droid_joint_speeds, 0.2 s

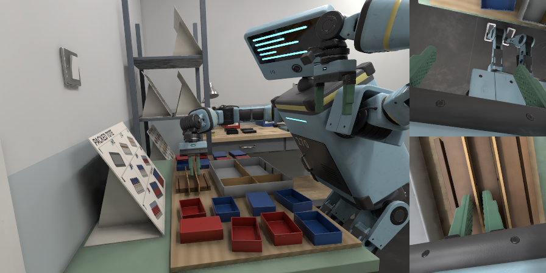R joints 118 19 -90 77 -76 69 -37, 579 -3 51, -2 42 -91, 100 3 0, 15. L joints 45 116 39 136 -31 102 -121, 213 297 295, 0 0 -100, 0 -100 0, 110. Torso joints 378. Base. Camera 610 909 344, -8 -98 -16, -99 9 -5

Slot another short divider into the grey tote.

[-0.01, -0.01, 0.01, -0.01, 0.01, 0.02, -0.05, 0.90, 0.00, 0.00, 0.00, 0.00, 0.00, 0.00, 0.00, 0.00, 0.000, 0.000, 0.000, 0.00]
